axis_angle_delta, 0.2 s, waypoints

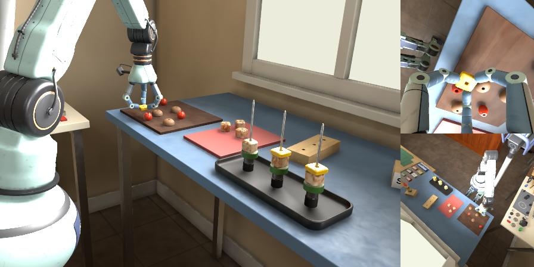R 320 347 41, 0 0 -100, 99 17 0, 32, tips 0 -23 131, 21 10 132, -22 12 132. Base. Camera -32 -816 405, 41 84 -35, 90 -43 3

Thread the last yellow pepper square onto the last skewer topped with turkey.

position: 1.2 -4.4 2.0; rotation: -0.84 0.55 -0.03 0.1; gripper: 1.7; thumb: 0.0 0.4 -0.2; index: -0.9 -0.3 -0.5; middle: 0.9 -0.4 -0.5
base: 0.0 0.0 0.0
